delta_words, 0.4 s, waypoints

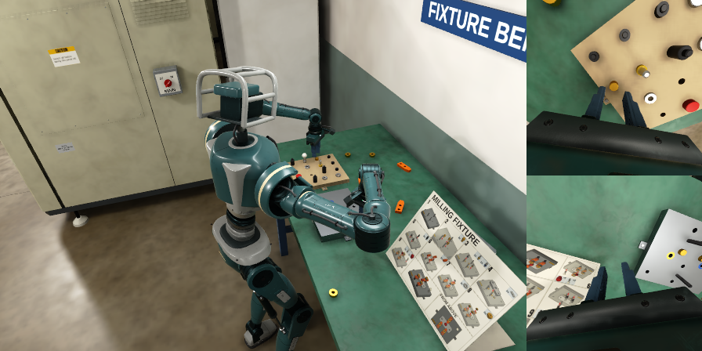R 269 922 981, 0 100 0, -66 0 75, 27. L 161 1019 1620, 0 100 0, -56 0 -83, 32. Base. Camera 1085, -6 57 82, 99 11 0

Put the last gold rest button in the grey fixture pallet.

R down 1 tipaway 0 L right 4 down 30 near 2 B500500500
